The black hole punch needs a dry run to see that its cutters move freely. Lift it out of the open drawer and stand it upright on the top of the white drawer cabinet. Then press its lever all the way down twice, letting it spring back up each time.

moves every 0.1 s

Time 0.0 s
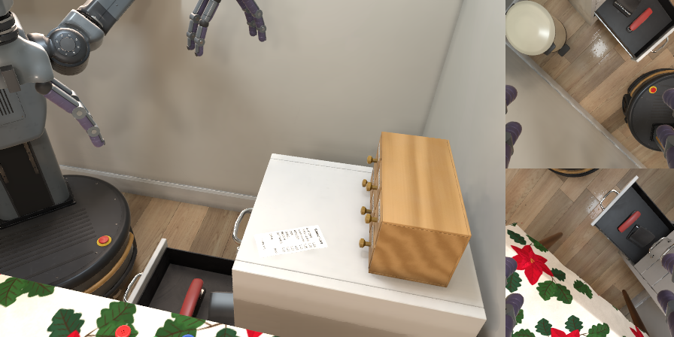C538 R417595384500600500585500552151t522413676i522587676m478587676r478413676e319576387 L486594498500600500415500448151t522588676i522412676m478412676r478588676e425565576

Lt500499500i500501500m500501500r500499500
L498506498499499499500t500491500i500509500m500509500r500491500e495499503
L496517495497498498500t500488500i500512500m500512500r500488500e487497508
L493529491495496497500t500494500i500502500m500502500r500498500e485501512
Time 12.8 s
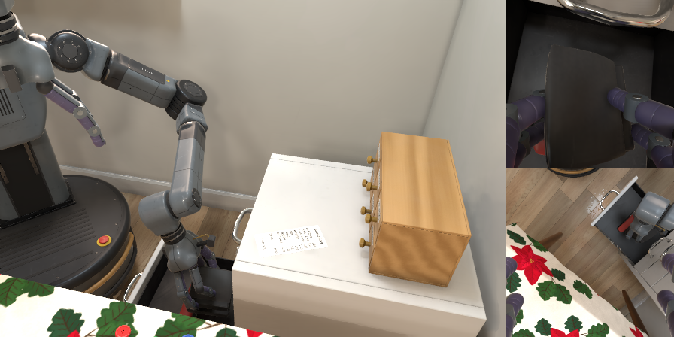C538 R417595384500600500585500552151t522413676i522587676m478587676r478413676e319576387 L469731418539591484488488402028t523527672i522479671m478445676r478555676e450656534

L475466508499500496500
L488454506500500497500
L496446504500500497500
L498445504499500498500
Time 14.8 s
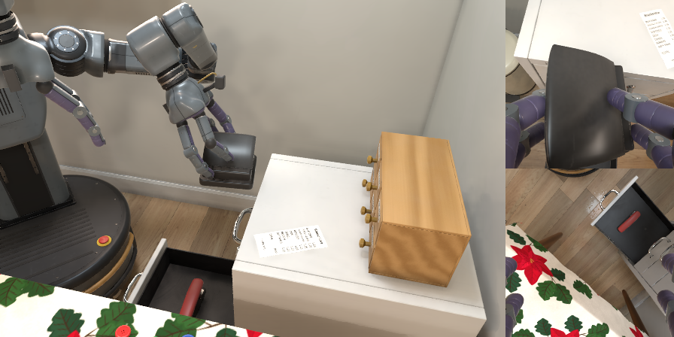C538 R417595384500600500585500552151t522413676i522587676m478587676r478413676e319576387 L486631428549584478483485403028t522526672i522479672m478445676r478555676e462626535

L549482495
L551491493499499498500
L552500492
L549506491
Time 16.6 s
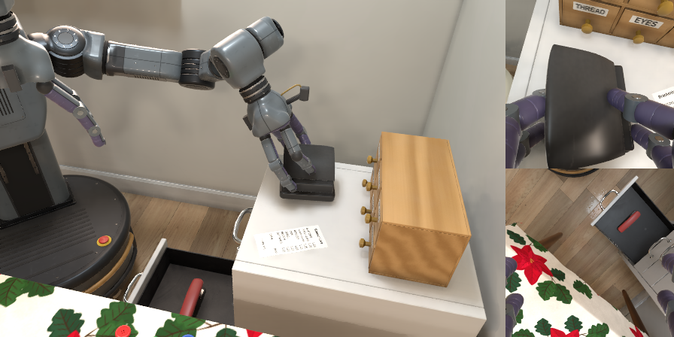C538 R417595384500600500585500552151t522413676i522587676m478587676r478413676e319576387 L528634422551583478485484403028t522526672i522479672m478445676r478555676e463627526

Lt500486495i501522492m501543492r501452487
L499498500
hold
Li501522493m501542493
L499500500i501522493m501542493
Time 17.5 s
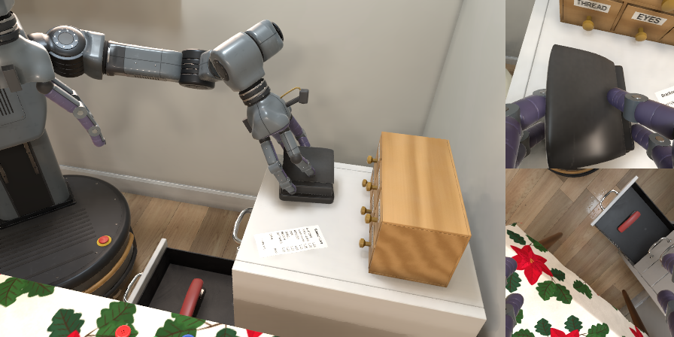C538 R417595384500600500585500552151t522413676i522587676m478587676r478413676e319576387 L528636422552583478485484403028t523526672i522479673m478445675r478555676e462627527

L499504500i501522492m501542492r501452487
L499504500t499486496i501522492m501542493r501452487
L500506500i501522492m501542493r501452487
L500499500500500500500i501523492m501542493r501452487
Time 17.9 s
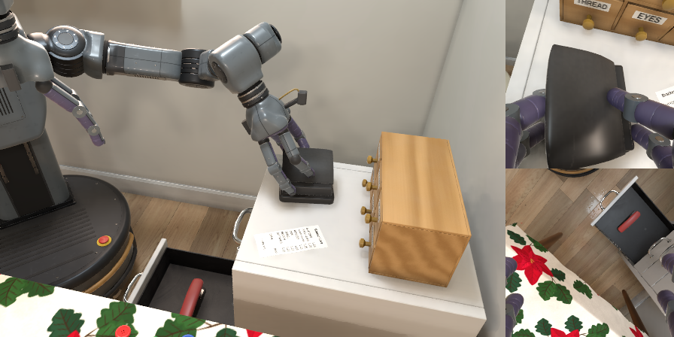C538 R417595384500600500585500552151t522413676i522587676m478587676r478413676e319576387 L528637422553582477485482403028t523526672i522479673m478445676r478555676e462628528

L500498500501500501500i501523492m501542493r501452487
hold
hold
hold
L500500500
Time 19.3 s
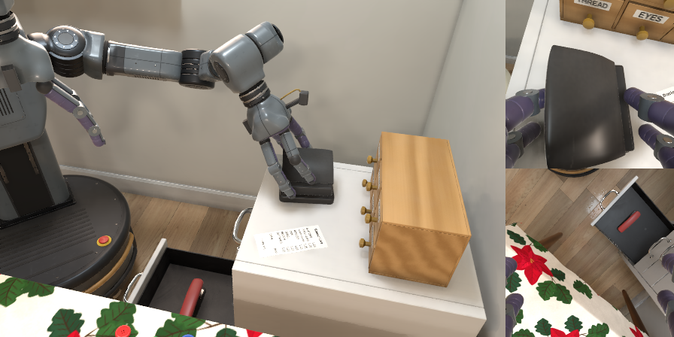C538 R417595384500600500585500552151t522413676i522587676m478587676r478413676e319576387 L528637422551583478485483403080t523552676i522453676m478431676r478571677e462628527

Lt500526500i500470500m500482500r500517499
Li500487500
Lm500496500
Lt499501500m500499500r500498500
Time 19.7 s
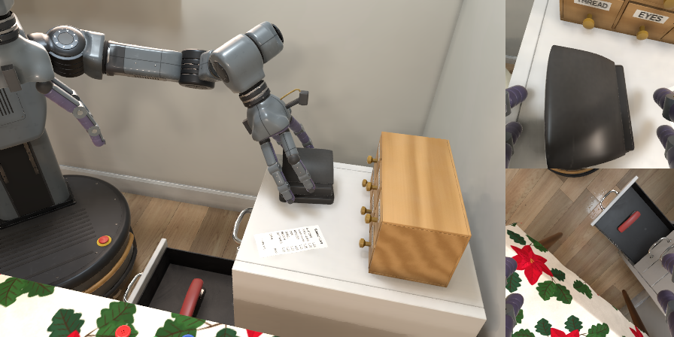C538 R417595384500600500585500552151t522413676i522587676m478587676r478413676e319576387 L528637422551583478485484402135t523578676i522424675m478412676r478588675e462627527

Lt499499500r500496500
Lr500495500
Lr500494500
Lr500494500
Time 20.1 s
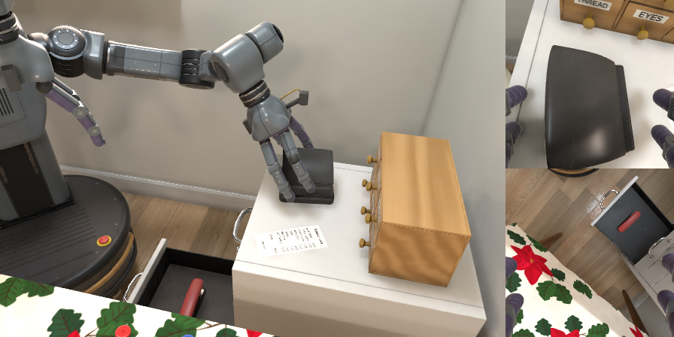C538 R417595384500600500585500552151t522413676i522587676m478587676r478413676e319576387 L528637422551583478485484402134t522577676i522424675m478412676r478582676e462627527

Lr500495500
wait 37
L500500500
hold
hold
L500489499500500502500t500497500i500506500m500505500r500495500
L501477499501500504500t500490500i500513500m500512500r500488500
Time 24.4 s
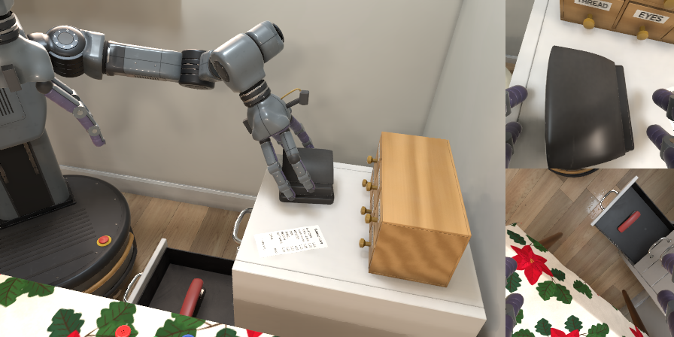C538 R417595384500600500585500552151t522413676i522587676m478587676r478413676e319576387 L528635422550584478485484402131t522576676i522425676m478414676r478575676e463627526

L501465499501500507500i500513501m500511500r500488500
L502460500501500509500t500493500i500513500m500511499r500488500
L504465501502500511500t500496500i500513500m500511499r500488500
L505475501503500513500t500496500i500512500m500511500r500488500
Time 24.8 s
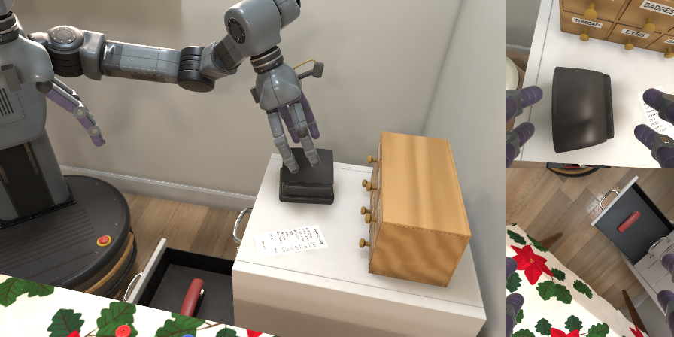C538 R417595384500600500585500552151t522413676i522587676m478587676r478413676e319576387 L529620422539590480487484402104t522565676i522442676m478430676r478560676e464621514

L506486501503500515500t500495500i500512500m500512500r500488500e500475473
L507493502503500516500t500493500i500512500m500513500r500488500e500470479
L507497503503500515500t500491500i500512500m500512500r500488500e497473480
L506499503502500514500t500491500i500512500m500512500r500488500e496477480
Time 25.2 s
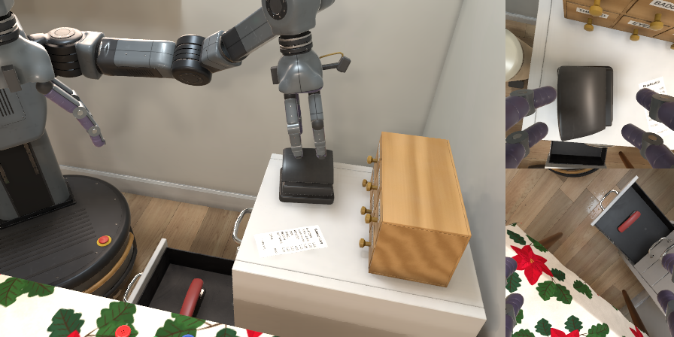C538 R417595384500600500585500552151t522413676i522587676m478587676r478413676e319576387 L531616423516597484491486401081t522557676i522457676m478445676r478545676e463609503

L504503501501500510500t500491500i500512500m500512500r500488500
L502506501501500507500t500490500i500512500m500512500r500488500
L501507500501500505500t500488500i500512500m500512500r500488500
L501507500501499504500t500488500i500512500m500512500r500488500
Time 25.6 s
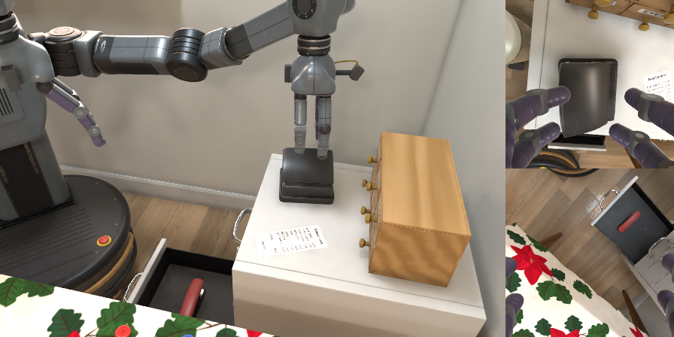C538 R417595384500600500585500552151t522413676i522587676m478587676r478413676e319576387 L531618424503599486492486401057t522546676i522470676m478457676r478532676e462604497

L500507501501500503500t500488500i500512500m500512500r500488500
L500508501501500503500t500488500i500505500m500512500r500489500
L500511501t500488500i500505500m500512500r500495500
L500513500t500488500i500504500m500512500r500496500
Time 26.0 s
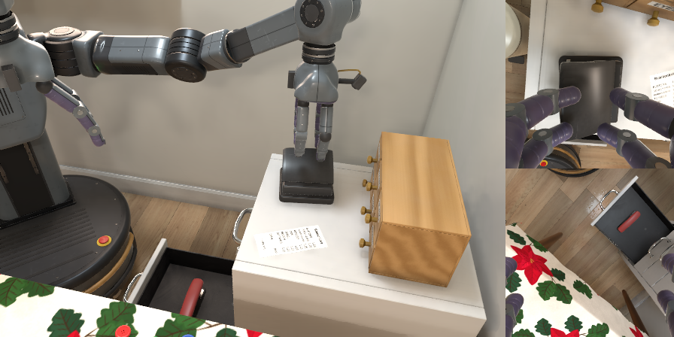C538 R417595384500600500585500552151t522413676i522587676m478587676r478413676e319576387 L531622424498599487493487401030t522530676i522481676m478472676r478518676e462604496

L500514502t500488500m500511500
L500515503t500494498i500511496m500509497r500488496
L500515504t500485493i500524489m500521491r500476489
L500516503t500480490i500529485m500528486r500469484
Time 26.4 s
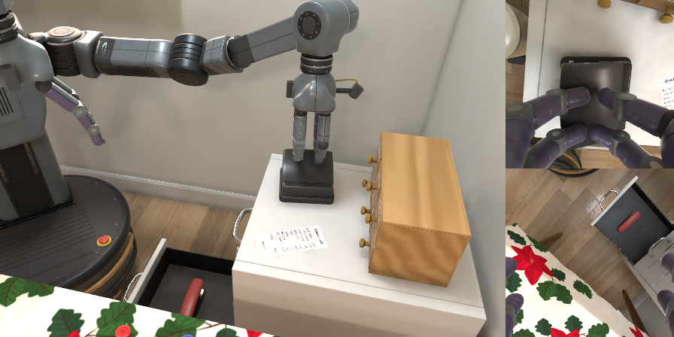C538 R417595384500600500585500552151t522413676i522587676m478587676r478413676e319576387 L531628425499599487493487401001t522515673i522495672m478491671r478507672e463609499

L501515502t500485494i500518491m500518492r500480490
L501513501t500490496i500512494m500514495r500484492
L501514500t500493497i500509496m500511496r500487494
L500514500t500506503i500489505m500492505r500507504
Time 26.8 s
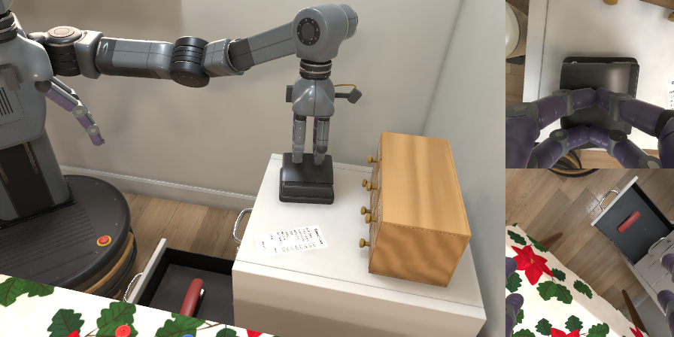C538 R416595384500600500585500552151t522413676i522587676m478587676r478413676e319576387 L531631426499599486493486401000t522512673i522498671m478492671r478506672e463611501

Lt500500501i500496502m500500502r500500501
Lt500495498i500503499m500506499r500493498
L501511499t500497499i500498501m500501501r500498500
Lm500500502r500499500
L501510499t500503502i500488505m500490506r500510504
L501504498t500503502m500489507r500511505
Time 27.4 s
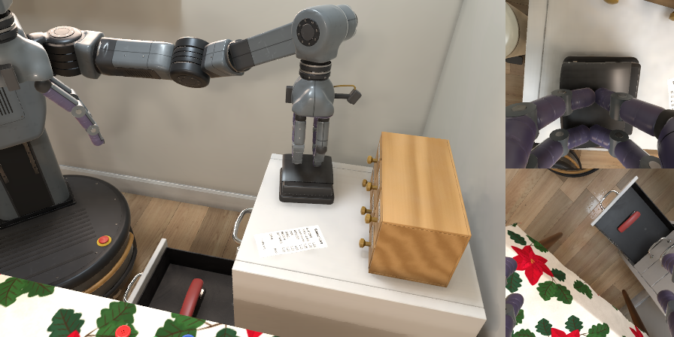C538 R416595384500600500585500552151t522413676i522587676m478587676r478413676e319576387 L531631426499599486493486401000t522513674i522496671m478493671r478509673e463611502

L501502499500500500500i500487505m500487507r500512505
Li500487505m500486507r500506502
Li500487504m500485506r500499499
Li500487504m500484506
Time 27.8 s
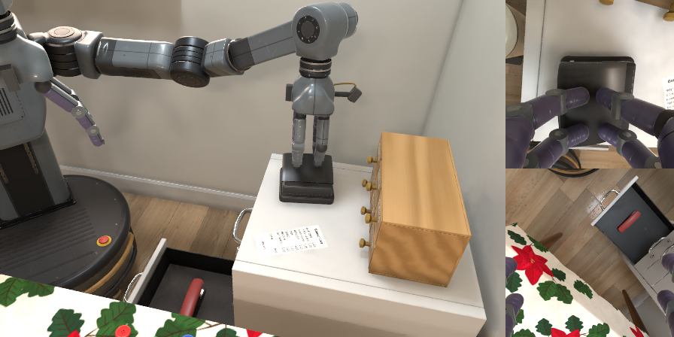C538 R416595384500600500585500552151t522413676i522587676m478587676r478413676e319576387 L531630425499599485493485401007t522515676i522489674m478490674r478519677e463611501

R501501500 Li500487505m500483506r500497499
Li500487505m500483506
L502508502m500483506
L503506501502499501500i500488504m500483505
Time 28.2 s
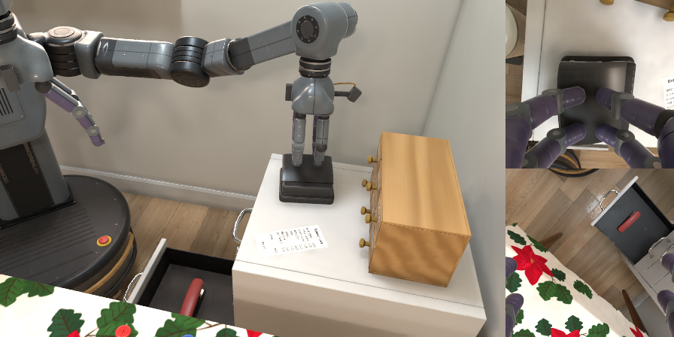C538 R416595384500600500585500552151t522413676i522587676m478587676r478413676e319576387 L531630425499599485493485401011t522515676i522486675m478487675r478516676e463611501

L503498499m500483505
L502491497
L501488498i500491503
L501490499i500494502
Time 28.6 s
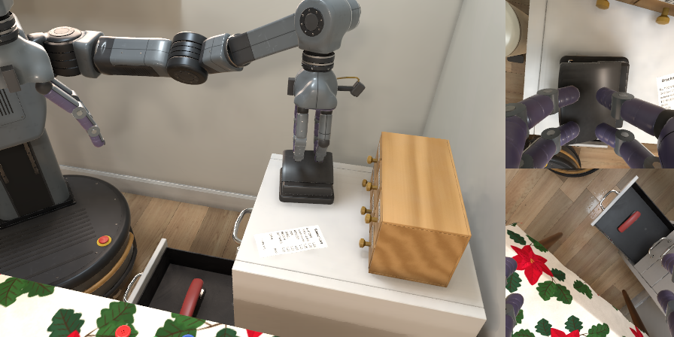C538 R417595384500600500585500552151t522413676i522587676m478587676r478413676e319576387 L531626424498599487494487401017t522515676i522479678m478479678r478516676e462606498

L501494500i500497501m500493501
L501499500i500501500m500497500
L501507500i500505499m500499500
L501513501i500506498m500501500
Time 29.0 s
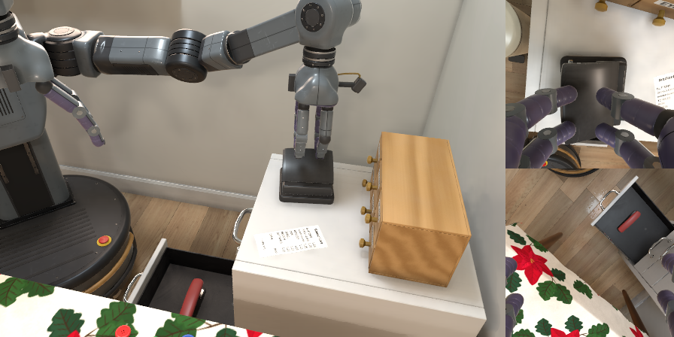C538 R417595384500600500585500552151t522413676i522587676m478587676r478413676e319576387 L532624424498599487494487401019t522516676i522478679m478475678r478516676e462605497

L500517502i500506497m500503499
L500518502i500504498m500504499
R501500500 L500518501i500503499m500504500
L501518501m500503501
